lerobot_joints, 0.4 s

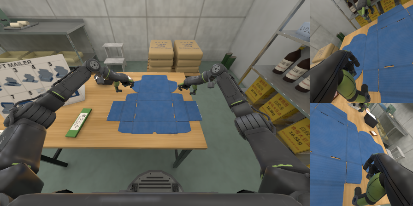R joints 57 29 -33 60 81 -79 -56, 609 -205 62, 4 11 -99, 39 91 12, 32, tips 16 15 109, 16 79 110, 6 43 74, -10 40 66, -21 39 59. L joints 69 39 -61 68 100 -66 -47, 599 183 94, 3 -12 -99, -42 90 -12, 33, tips 16 -14 109, 15 -80 111, 6 -44 74, -10 -40 66, -21 -39 60. Torso joints 351. Base. Head 0 49. Camera 102 1 537, 66 0 -75, 0 -100 0
{"right_j1.pos": 56.8, "right_j2.pos": 28.9, "right_j3.pos": -32.6, "right_j4.pos": 59.5, "right_j5.pos": 80.7, "right_j6.pos": -79.3, "right_j7.pos": -55.9, "right_grip.pos": 33, "right_thumb_x.pos": 16.1, "right_thumb_y.pos": 14.7, "right_thumb_z.pos": 108.6, "right_index_x.pos": 15.7, "right_index_y.pos": 79.4, "right_index_z.pos": 110.0, "right_middle_x.pos": 6.1, "right_middle_y.pos": 43.4, "right_middle_z.pos": 73.9, "right_ring_x.pos": -9.8, "right_ring_y.pos": 40.2, "right_ring_z.pos": 66.0, "right_little_x.pos": -20.9, "right_little_y.pos": 39.2, "right_little_z.pos": 59.3, "left_j1.pos": 69.1, "left_j2.pos": 38.8, "left_j3.pos": -61.3, "left_j4.pos": 67.6, "left_j5.pos": 100.5, "left_j6.pos": -65.7, "left_j7.pos": -46.5, "left_grip.pos": 34, "left_thumb_x.pos": 15.6, "left_thumb_y.pos": -14.4, "left_thumb_z.pos": 108.5, "left_index_x.pos": 15.3, "left_index_y.pos": -80.4, "left_index_z.pos": 111.0, "left_middle_x.pos": 6.1, "left_middle_y.pos": -43.5, "left_middle_z.pos": 74.4, "left_ring_x.pos": -9.9, "left_ring_y.pos": -40.1, "left_ring_z.pos": 66.5, "left_little_x.pos": -21.3, "left_little_y.pos": -39.1, "left_little_z.pos": 59.8, "t1.pos": 351.2, "forward.pos": 0.0, "left.pos": 0.0, "turn_left.pos": 0.0, "pan.pos": 0.0, "tilt.pos": 48.7}

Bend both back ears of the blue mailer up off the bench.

{"right_j1.pos": 57.4, "right_j2.pos": 26.8, "right_j3.pos": -33.1, "right_j4.pos": 54.1, "right_j5.pos": 80.2, "right_j6.pos": -77.6, "right_j7.pos": -59.7, "right_grip.pos": 16, "right_thumb_x.pos": 16.6, "right_thumb_y.pos": 27.1, "right_thumb_z.pos": 106.0, "right_index_x.pos": 17.8, "right_index_y.pos": 66.2, "right_index_z.pos": 105.7, "right_middle_x.pos": 6.1, "right_middle_y.pos": 43.6, "right_middle_z.pos": 69.9, "right_ring_x.pos": -9.8, "right_ring_y.pos": 40.2, "right_ring_z.pos": 61.9, "right_little_x.pos": -21.1, "right_little_y.pos": 39.0, "right_little_z.pos": 55.8, "left_j1.pos": 67.0, "left_j2.pos": 33.1, "left_j3.pos": -60.8, "left_j4.pos": 52.7, "left_j5.pos": 103.3, "left_j6.pos": -66.3, "left_j7.pos": -61.9, "left_grip.pos": 28, "left_thumb_x.pos": 15.7, "left_thumb_y.pos": -15.8, "left_thumb_z.pos": 106.2, "left_index_x.pos": 15.7, "left_index_y.pos": -78.1, "left_index_z.pos": 107.7, "left_middle_x.pos": 6.1, "left_middle_y.pos": -43.5, "left_middle_z.pos": 75.2, "left_ring_x.pos": -9.9, "left_ring_y.pos": -40.1, "left_ring_z.pos": 65.3, "left_little_x.pos": -20.3, "left_little_y.pos": -39.1, "left_little_z.pos": 59.7, "t1.pos": 351.4, "forward.pos": 0.0, "left.pos": -0.1, "turn_left.pos": 0.0, "pan.pos": 0.1, "tilt.pos": 48.7}
